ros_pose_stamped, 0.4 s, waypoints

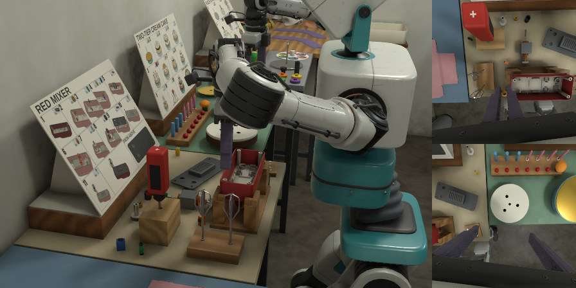R 353 -326 1048, 0 0 -100, -17 -99 0, 128. L 332 178 1011, 0 1 -100, 12 -99 -1, 14. Base. Camera 114 1247 1549, 20 -89 -41, -97 -23 1
right_pose: {position: {x: 0.3525, y: -0.3264, z: 1.0480}, orientation: {x: 0.996, y: -0.085, z: -0.001, w: 0.002}}
right_gripper: {position: 0.1280}
left_pose: {position: {x: 0.3321, y: 0.1781, z: 1.0111}, orientation: {x: -0.998, y: -0.058, z: -0.002, w: 0.004}}
left_gripper: {position: 0.0137}
base: {forward: 0.0000, left: 0.0000, turn_left: 0.000}

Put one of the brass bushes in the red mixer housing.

right_pose: {position: {x: 0.3526, y: -0.3263, z: 1.0478}, orientation: {x: 0.996, y: -0.085, z: -0.001, w: 0.001}}
left_pose: {position: {x: 0.2964, y: 0.1226, z: 0.9620}, orientation: {x: -0.989, y: 0.150, z: 0.000, w: 0.001}}
left_gripper: {position: 0.0000}
